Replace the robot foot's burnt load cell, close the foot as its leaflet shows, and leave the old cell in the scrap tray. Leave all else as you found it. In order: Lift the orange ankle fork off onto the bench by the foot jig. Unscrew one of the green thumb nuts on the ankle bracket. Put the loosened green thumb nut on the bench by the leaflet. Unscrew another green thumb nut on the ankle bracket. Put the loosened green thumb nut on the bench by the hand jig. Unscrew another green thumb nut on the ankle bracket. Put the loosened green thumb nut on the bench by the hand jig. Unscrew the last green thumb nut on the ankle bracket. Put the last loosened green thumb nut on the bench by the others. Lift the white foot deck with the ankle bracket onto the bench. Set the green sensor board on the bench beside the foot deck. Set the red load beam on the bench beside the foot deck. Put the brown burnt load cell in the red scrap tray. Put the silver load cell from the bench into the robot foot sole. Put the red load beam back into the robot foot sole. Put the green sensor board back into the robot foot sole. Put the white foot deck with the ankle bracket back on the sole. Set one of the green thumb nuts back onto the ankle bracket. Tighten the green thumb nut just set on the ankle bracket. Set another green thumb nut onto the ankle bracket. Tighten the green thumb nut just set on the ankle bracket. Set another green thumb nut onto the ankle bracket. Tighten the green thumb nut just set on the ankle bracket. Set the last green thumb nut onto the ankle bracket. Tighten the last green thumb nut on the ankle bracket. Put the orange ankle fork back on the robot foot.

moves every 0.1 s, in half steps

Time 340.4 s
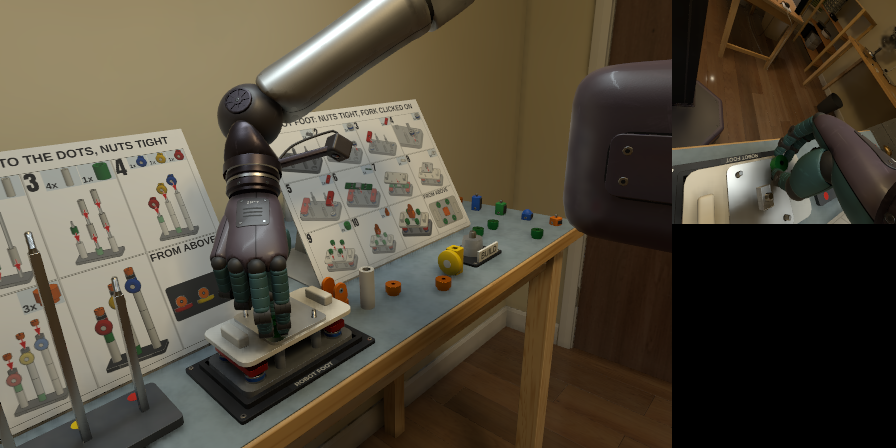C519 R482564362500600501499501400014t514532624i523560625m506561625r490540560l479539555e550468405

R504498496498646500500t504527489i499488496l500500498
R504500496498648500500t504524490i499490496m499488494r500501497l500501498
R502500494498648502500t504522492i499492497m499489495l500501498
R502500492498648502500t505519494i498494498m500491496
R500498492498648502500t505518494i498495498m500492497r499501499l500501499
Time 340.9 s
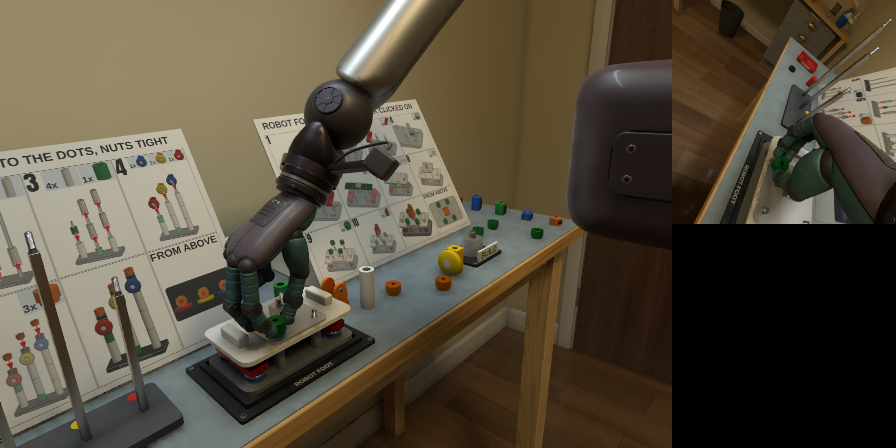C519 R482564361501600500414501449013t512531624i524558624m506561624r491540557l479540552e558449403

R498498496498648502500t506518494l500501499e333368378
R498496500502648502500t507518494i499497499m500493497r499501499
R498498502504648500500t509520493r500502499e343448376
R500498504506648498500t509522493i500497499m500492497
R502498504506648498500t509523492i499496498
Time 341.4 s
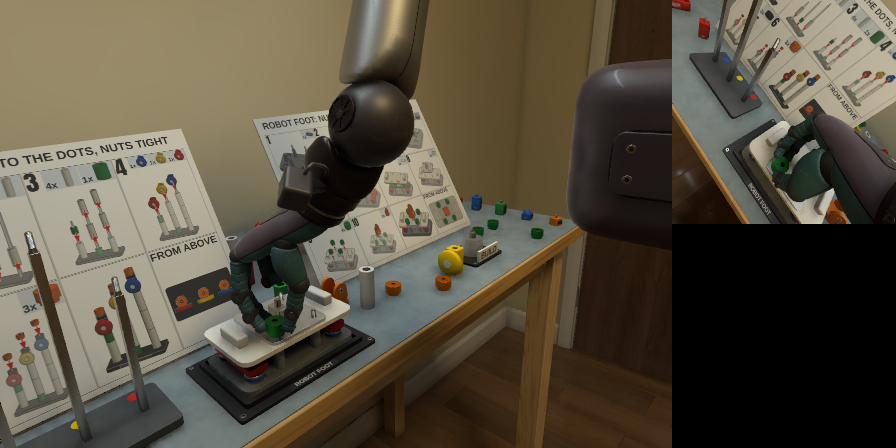C519 R481564361499600497412501547014t512531624i523558624m506561624r490543556l478541551e528431381

R500498502506646498500i499495498m500491496e399506407
R500498502504646498500
R500498500502648498500t507524491i499493498m500490496
R500498500502648498500t506525491e452534469
R500498500500648498500
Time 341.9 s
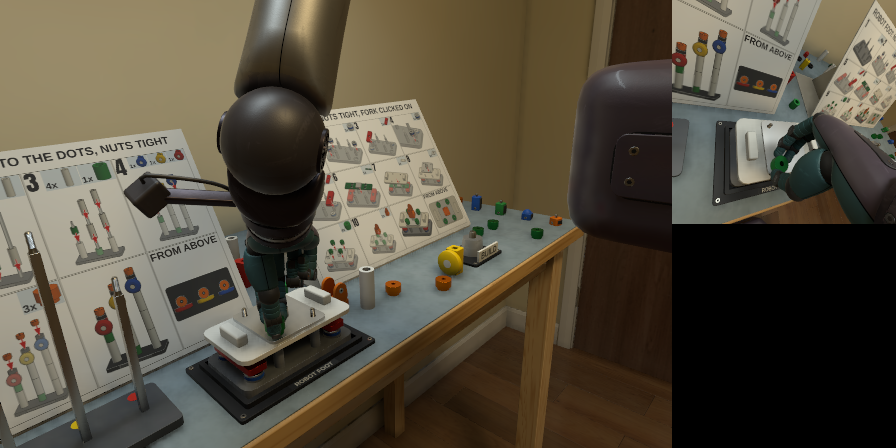C519 R481564362499600500494500600014t515531624i523559624m506560624r490543556l478541551e512434367

R502500500500648498500t505524491
R502500500498648498500t505522492i499494498m500492496
R502500500498648498500t505521493m500492497
R502500502498648498500t505519493i499495498m500493497
R502498502498648500500t505519494
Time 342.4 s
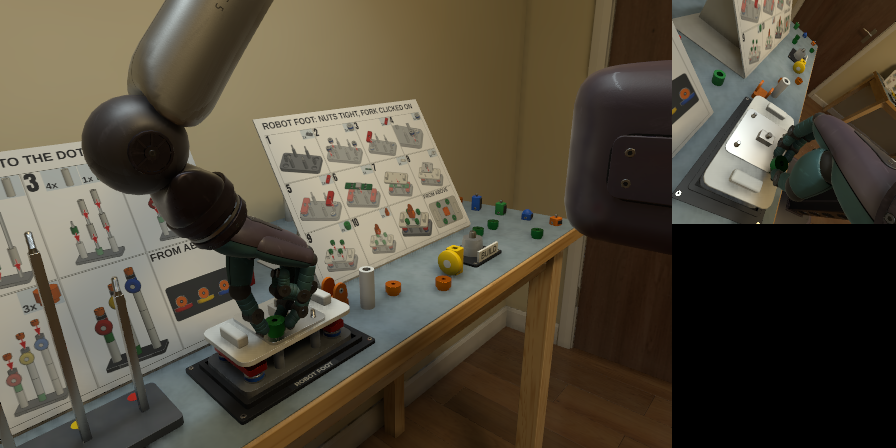C519 R481564362500600500582500557014t515531624i524559624m506561625r490543556l478541551e508443370

R504498502500648500500t505518494
R504498502500648500500t505519494
R504498502498642500500
R502498500498628500500t504520493i498493498m500492496e549530565
R502498498498604500500e551532563
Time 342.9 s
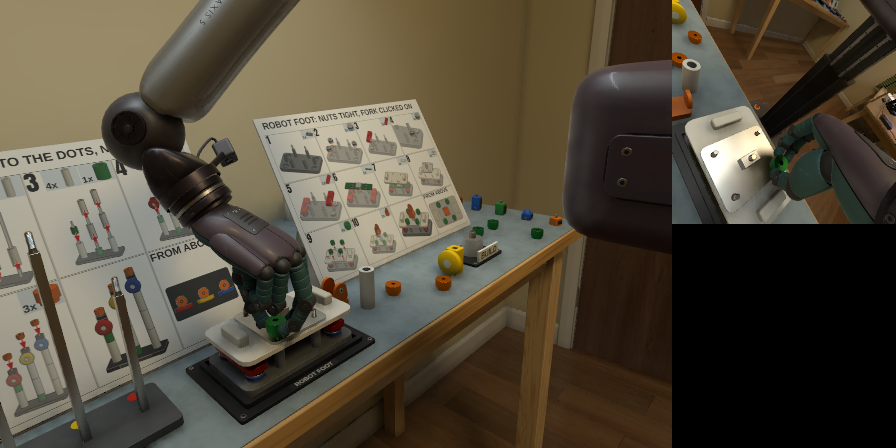C519 R481564362500600500594501465014t516532624i523560625m506561625r490543556l478541551e515451381

R502498498498568500500t503520493
hold
hold
R502498500500504500500
hold
Rt502517494i499493498m499493497
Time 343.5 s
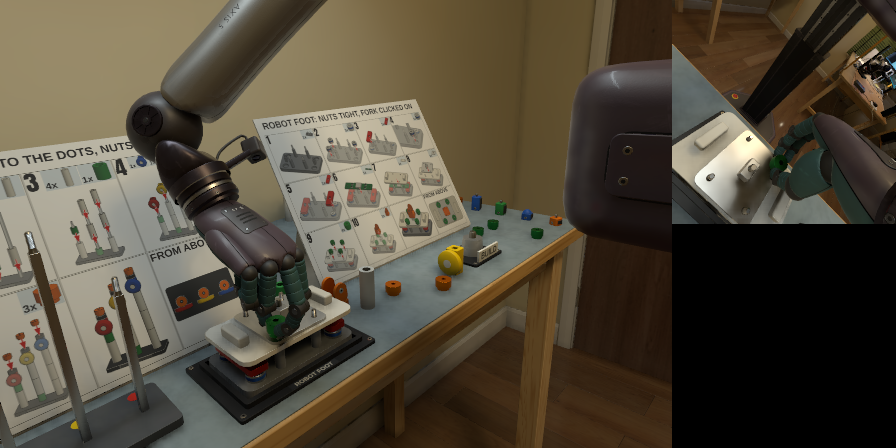C519 R481564362500600500584500445014t516532624i523561625m506561625r490543556l478541551e520453387

R502498500500496500500t501507498i500497499m500497499
R502496500500492500500t500499500i500501500m500501500
R502492500500472500500t500497500i500503500m501503500
R502488500500446502500t500496500i499505500m500505500
R502488498500410502500t499495500i500506500m500506500r500500503l500500502
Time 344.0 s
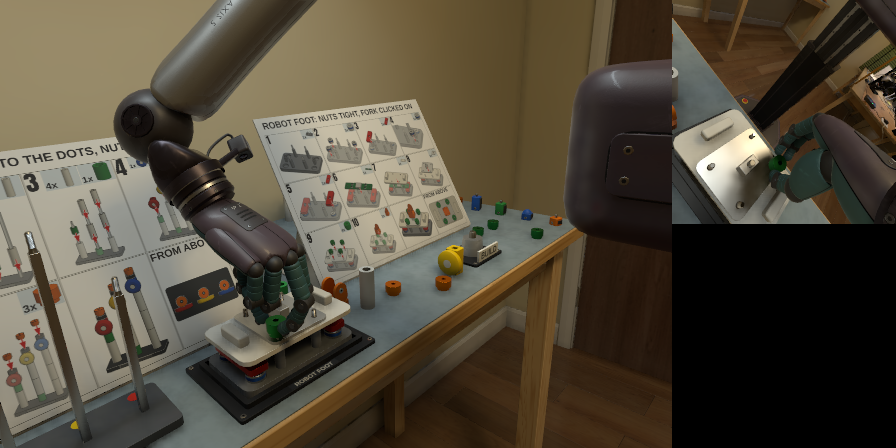C519 R481563362500600500592500462022t516528624i523565625m506565625r490543556l478541551e518453385

R502492498500380500500r500499504l500499503
R502494498502358500500r500498507l501498506
R502496500502348500500
R502496500502346500500r500501503l500500503
R502498500502344500500r500500502l500500502
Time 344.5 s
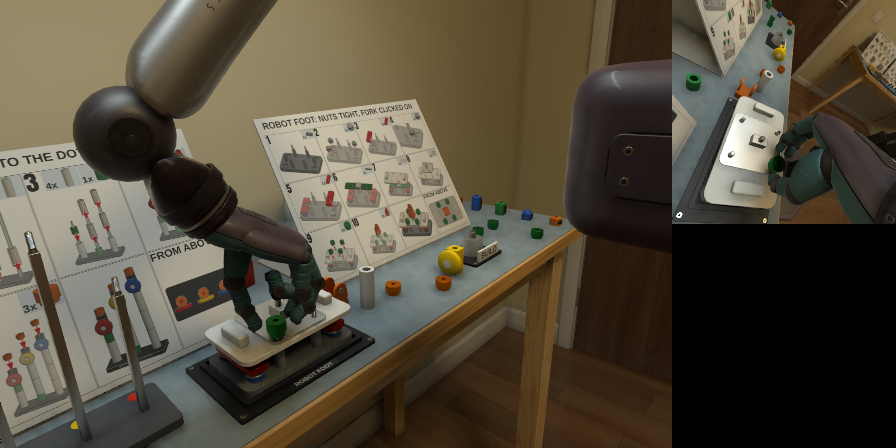C519 R481563362499600500583501556029t516525624i523568625m506568625r490542563l478540557e511447375

R502498500502344500500r500500502l500500502
R502498500502344500500r500498503
R502498498502344500500r500499501
R502498496500344500500r500499501l500500501e530448496
R504498496500344500500
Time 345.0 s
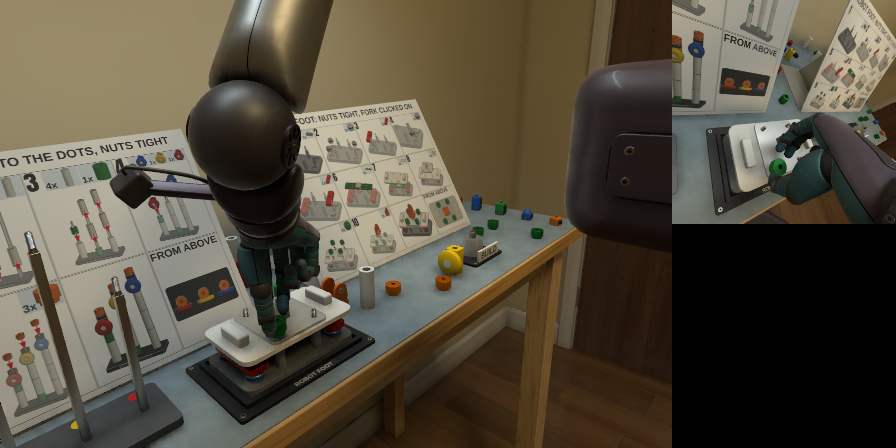C519 R481563363500600500489500599029t516525624i523568625m506568625r490540566l478539559e513436370

R506498496500344500500e558462533
R508498494500344500500
R508498494500344500500e591480569
R508498494500344500500e611492585
R510500494498344500500
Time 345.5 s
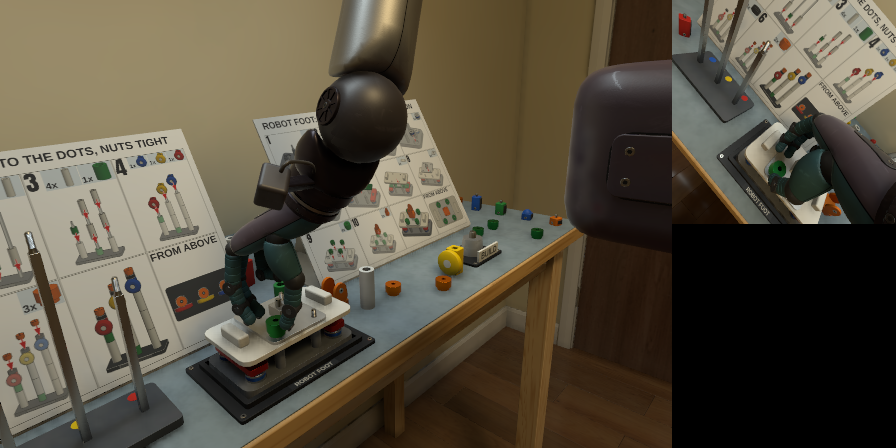C519 R480562361500600500407500537029t516525624i523568625m506568625r490540566l478539560e527430379

R512500498500344500500
R514500502500346500500
R514500508502350502500
R512500516502352502500e651662610
R508498520502352502500t499501500e595666577
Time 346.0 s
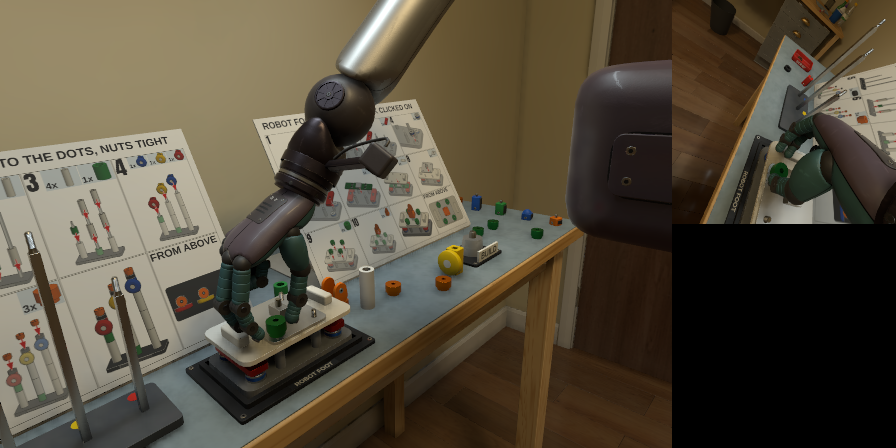C519 R481563360501600500423501436029t516524624i523568625m506568625r490540566l478539560e556445401

R504496516500350502500e524644542
R502498510498348502500e464614516
R502500504498346500500e418586495
R502504502496354498500
R502508500498368498500
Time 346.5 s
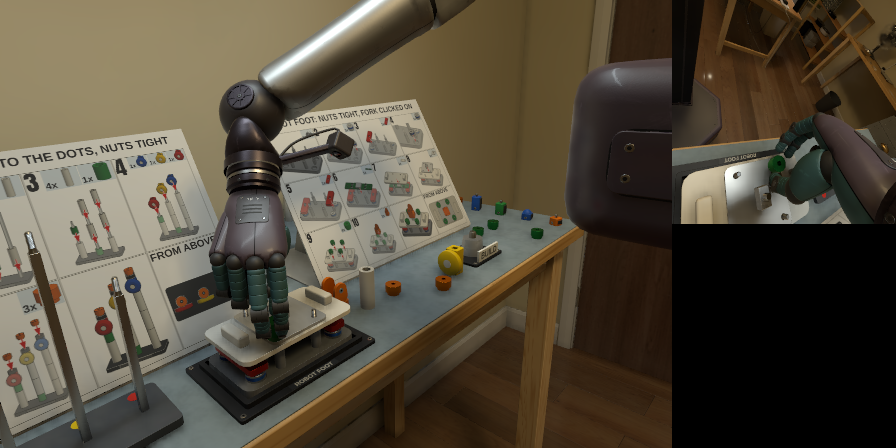C519 R481563362499600501516501401028t515526624i523568625m506568625r490540566l478539560e551468405

R502506500498402496500
R504504498498442498500
R504500500500474498500
hold
hold
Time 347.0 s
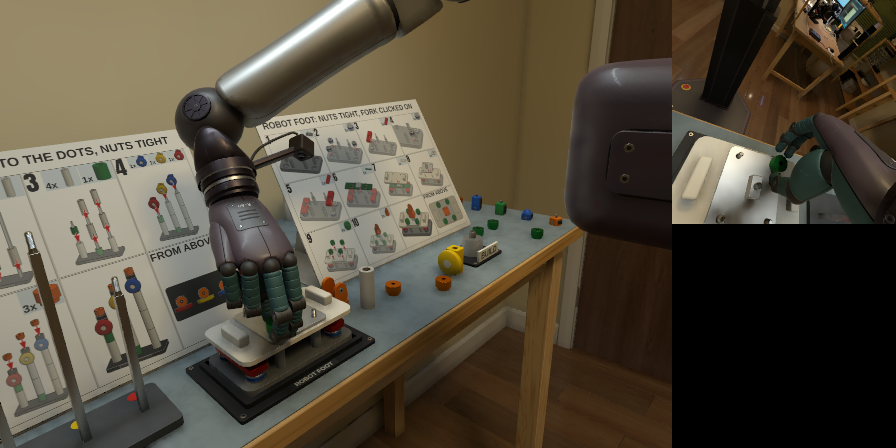C519 R481564362500600500548500412028t515526624i523568625m506568625r490540566l478539560e540470402

hold
Rt500504500i500496500m500496500
hold
Rm500496500
Rt500503500i500496500m500496500
Rt500499500i500496500m500496500
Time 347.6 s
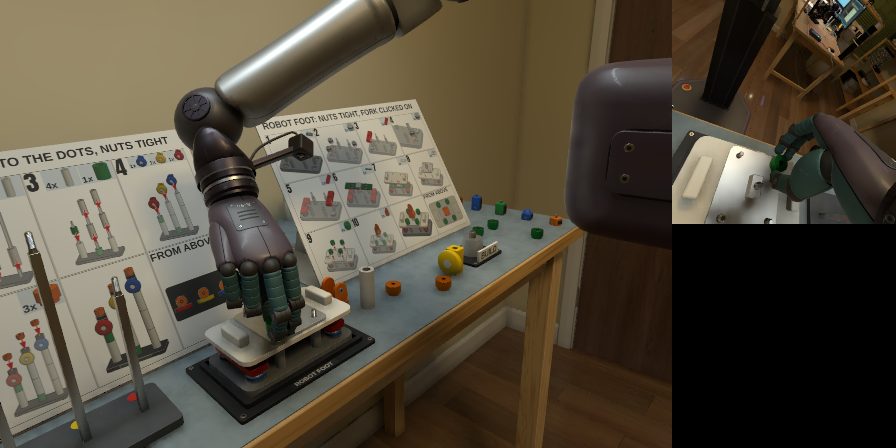C519 R481564362500600500548500412020t515529624i523564625m506564625r490540566l478539560e540470402

Rt501504499i500499500m500499500
Rt502516495i499495498m500495497r500501498l501500498
Rt503528489i498489495m500490494r500500497
R502500498500504500500t504532486i498485494m499487493l501500497
R504498498500522500500t504529487r500500497
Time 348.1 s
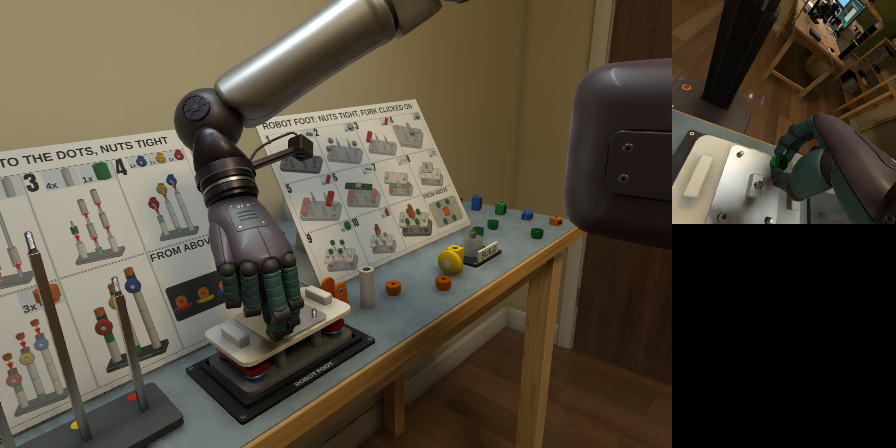C519 R481564362500600500548500412014t515533623i523562624m506561624r490540564l479539558e540470402

R506498498500550500500t504530487i498484494m499486494r500500497l500500498
R508498498500586500500r500500497l500500498
R508498498500616500500r500500497l500500498e602482529
R506498498498634500500
R506498496498644500500t506528488i497487495m500488495r500501497l500501498
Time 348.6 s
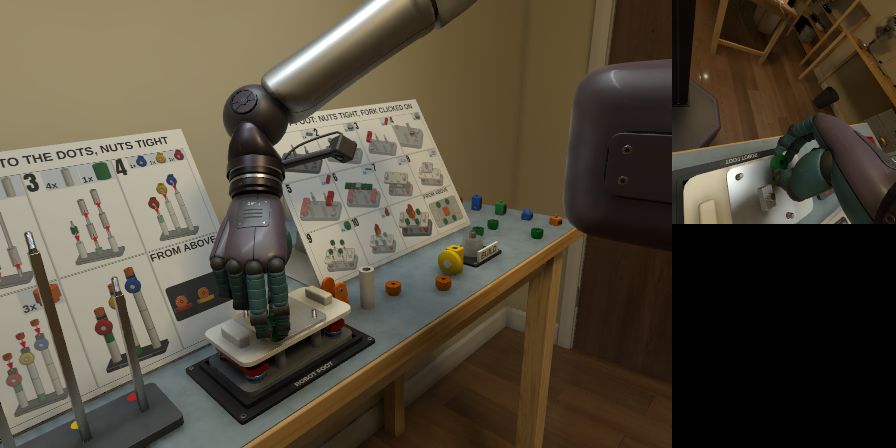C519 R482564362500600501493501400013t513533623i524561624m506560624r490540560l479540554e554467406

R504498494498648502500t506527489i497488496m500489495l500501498
R502500492498648502500t506525490i498489496l500501498
R502500490498648502500t506525491m499490496r499501499l500501498
R500498490496648502500t506524491r499501499
R500498492498648502500i498490497m500491497l500501499e337362382
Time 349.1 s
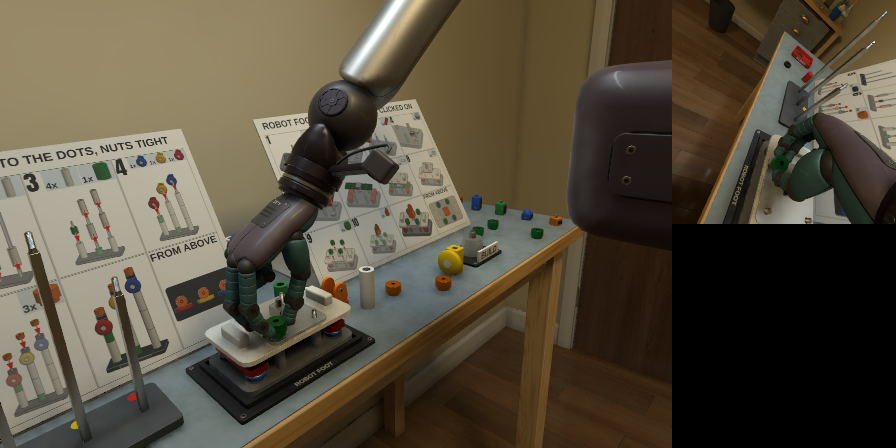C519 R482565361501600500411501454014t512531624i523560624m505560624r490541557l478541552e553444400

R498498498500648502500i498491497m500492497r500501499
R498498500502648500500t506525491i499493498r500502499
R500498502504648500500t506523492i499494498m500493497
R500498502506648498500t506522493m500494497e373492393
R500498502506648498500t506520493i499494498
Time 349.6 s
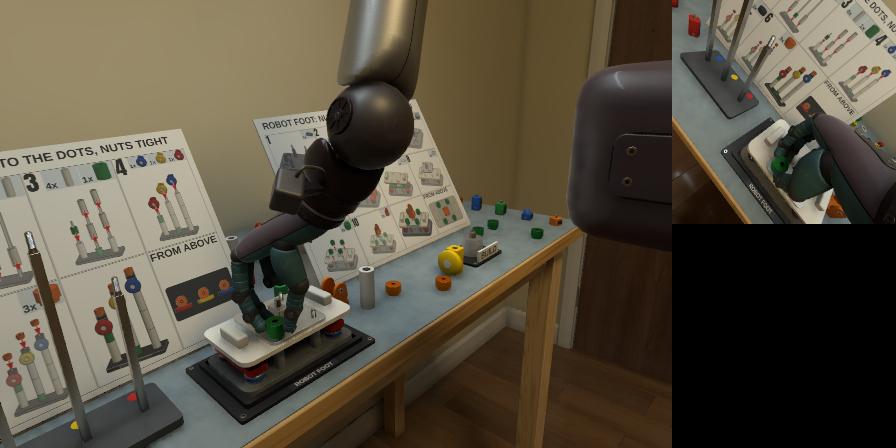C519 R481564362499600498415500552014t511530624i523559624m506560624r490543556l478542551e524431378

R500500502504648498500t506520494i500495498
R500500500502648498500t506519494e433526443
R500498500502648498500t506521493
R500498500500648498500t506522493i499494498
R500498500500648498500t506524492i498493498m500493497
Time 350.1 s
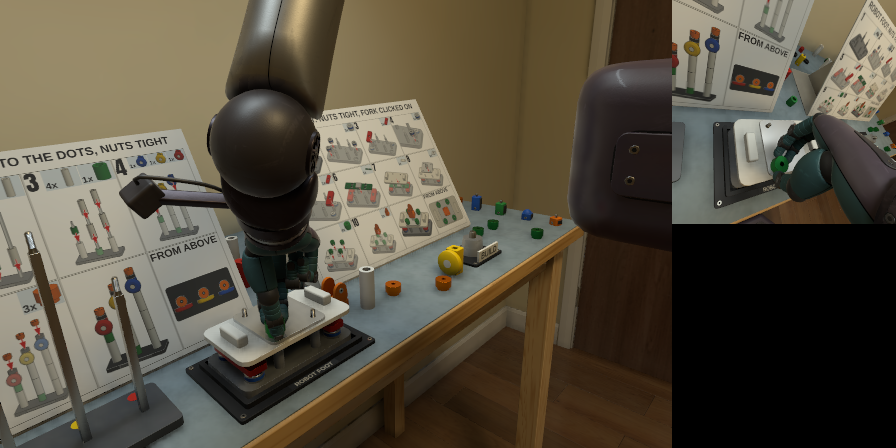C519 R481564362499600500500500600014t511531624i524559624m506560624r490543556l478542551e511436367

R502500500500648498500t507525491i498492497m500492496
R502500500500648498500m500491496
R504500502498648498500t507524491
R504500502498648500500
R504498502498648500500
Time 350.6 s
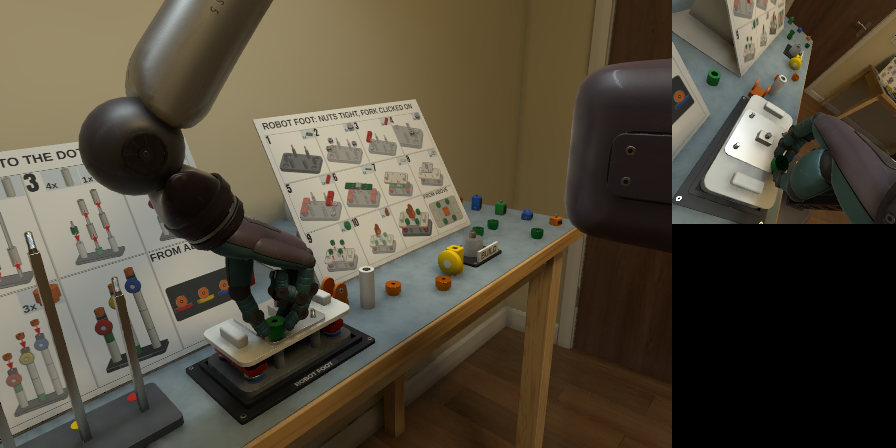C519 R481565362499600500585501552014t512531623i523560624m506560624r490543556l478542551e509445372

R504498502500648500500
R504498502500646498500
R504500500498634498500i499490496
R502500498498612500500i499489496e551526561
R502498498498574500500t505524491
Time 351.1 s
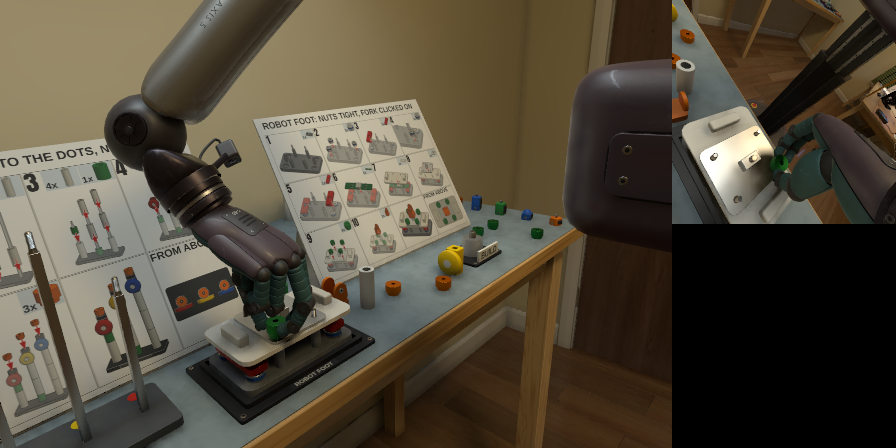C519 R481565362500600500592500461014t513532623i524560624m506560624r490543556l478542551e516452383

R502498498500540500500i498489496m500490496
hold
hold
hold
Rt504522492i498490496m499491496
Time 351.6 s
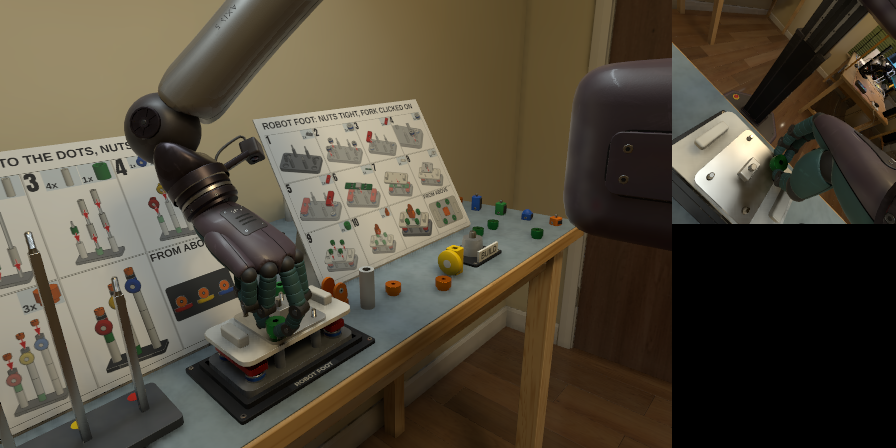C519 R481565362500600500584500446014t513532623i524560624m507560624r490543556l478542551e519453386

R502498500498496500500t502511497i499495498m499496498
R502496500500488500500t500499500i500501500m500501500
R502490498500466500500t500498500i500502500m501502500
R502486498500440500500t500496500i500504500m501504500
R502488500500404500500t500496500i500504500m500504500
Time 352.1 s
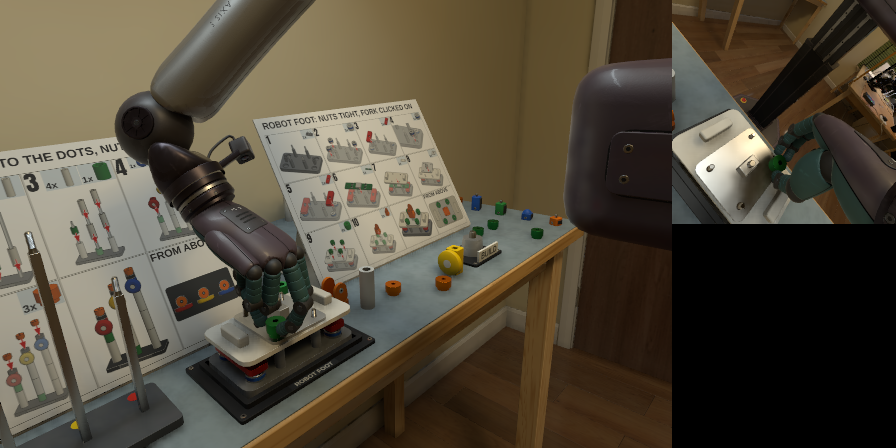C519 R481564362500600500591500459019t513529624i524563624m507563624r490543556l478542551e517452384

R502492500500376500500
R502496500500356500500t501498500m500503500r500498503l501498502
R502496500500348500500i500502501m500503501r500497504l500499503
R502498500502344500500t501499501r500498506l501498506
R502496500502344500500t501499501
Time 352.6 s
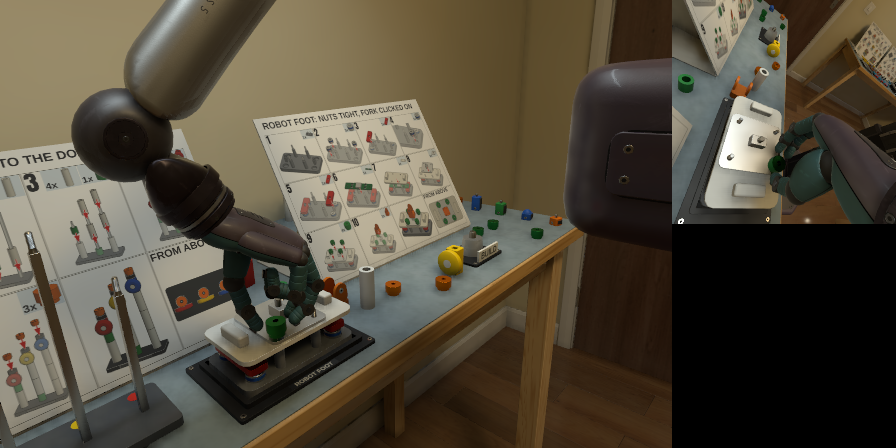C519 R481563362500600499586500551027t514526624i524568625m507568625r490540560l478540554e510446374

R502498500502344500500i500501500r500500502l500500503
R502498498500344500500r500500502l500500502
R502498498500344500500r500500502l500500502
R504496496500344500500
R506496496500344500500r500500502e544454512
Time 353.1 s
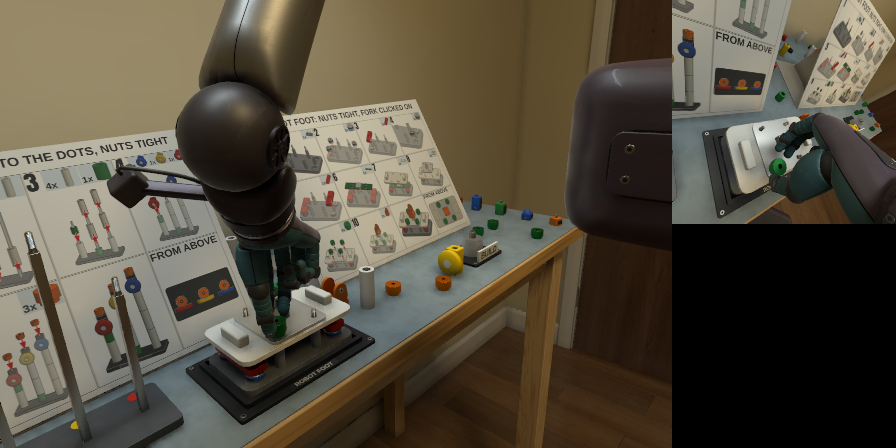C519 R481563363500600500495500600028t514525625i524569625m507568625r490541564l478540559e512435369

R506498494500344500500r500500502
R508500494500346500500e573476557
R508500494498348500500e591484575
R508498494498348500500e613496591
R510498496498346500500
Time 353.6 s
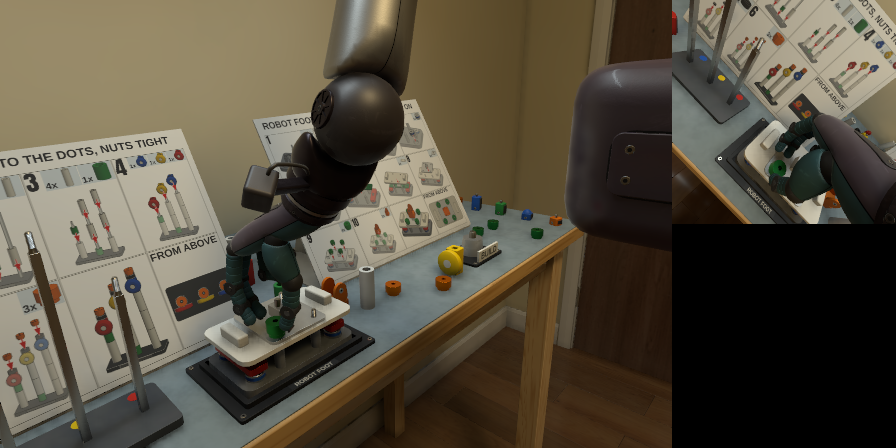C519 R480563361500600500410501544028t515525625i524569625m507568625r490540566l478540559e527429379

R512498498498346502500
R514500504500348502500
R514500510502350502500e673636626
R510500518502354502500
R506496518502352502500
